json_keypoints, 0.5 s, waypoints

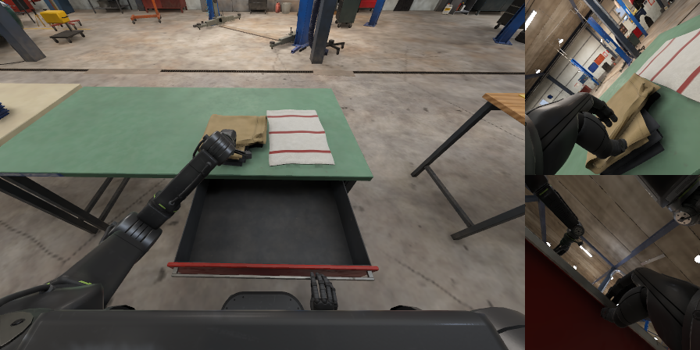R 211 -157 768, 98 -1 -21, 21 0 98, 12, tips 13 28 104, 19 52 106, 4 52 105, -11 52 102, -23 47 92. L 613 112 937, 33 6 -94, -94 2 -33, 30, tips 13 -18 104, 17 -60 105, 3 -60 105, -10 -60 102, -23 -62 92. Base. Head 0 52. Camera 127 0 1385, 62 0 -78, 0 -100 0
{"right": {"points": [94.2, -155.1, 793.6, 208.0, -156.9, 752.4, 214.8, -156.8, 783.4], "thumb": [13.2, 27.6, 104.4], "index": [18.9, 51.7, 106.0], "middle": [3.8, 52.4, 105.2], "ring": [-10.8, 51.7, 101.9], "little": [-23.2, 47.1, 91.7]}, "left": {"points": [572.8, 104.9, 1049.8, 589.6, 112.7, 928.7, 636.4, 111.8, 945.3], "thumb": [13.0, -18.1, 104.2], "index": [17.3, -60.4, 105.2], "middle": [3.4, -60.3, 105.1], "ring": [-10.4, -60.2, 102.1], "little": [-23.3, -62.1, 91.7]}, "base": [0.0, 0.0, 0.000], "head": [0.001, 0.899]}

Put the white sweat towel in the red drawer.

{"right": {"points": [94.4, -155.6, 793.4, 206.2, -157.1, 743.2, 217.0, -157.0, 792.4], "thumb": [12.5, 18.8, 104.5], "index": [17.7, 61.1, 105.4], "middle": [3.7, 60.7, 105.2], "ring": [-10.8, 59.9, 102.0], "little": [-23.0, 62.4, 91.7]}, "left": {"points": [573.0, 104.8, 1049.8, 589.8, 112.5, 928.7, 636.5, 111.6, 945.2], "thumb": [13.0, -17.7, 104.1], "index": [17.3, -60.8, 104.7], "little": [-22.7, -62.7, 92.2]}, "head": [-0.002, 0.899]}
